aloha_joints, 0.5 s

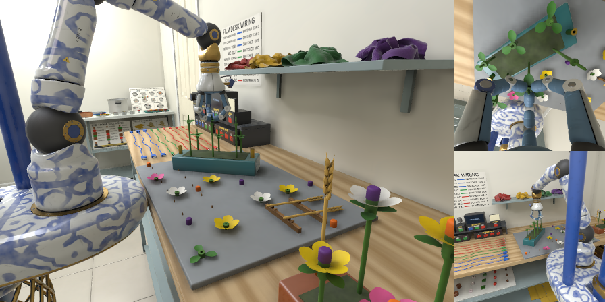R joints -43 15 -32 101 8 67 107, 463 114 184, -1 -1 -100, -16 -99 1, 8, tips 0 -12 132, 10 6 132, -10 6 132. Torso joints 537. Base. Camera 177 -672 323, 38 88 -28, 92 -40 -3
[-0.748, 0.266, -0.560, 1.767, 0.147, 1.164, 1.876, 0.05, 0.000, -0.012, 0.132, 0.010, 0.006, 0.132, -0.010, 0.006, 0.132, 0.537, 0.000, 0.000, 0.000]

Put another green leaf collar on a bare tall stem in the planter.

[-0.745, 0.275, -0.557, 1.784, 0.153, 1.139, 1.871, 0.06, 0.000, -0.014, 0.132, 0.012, 0.006, 0.132, -0.011, 0.006, 0.132, 0.537, 0.000, 0.000, 0.000]
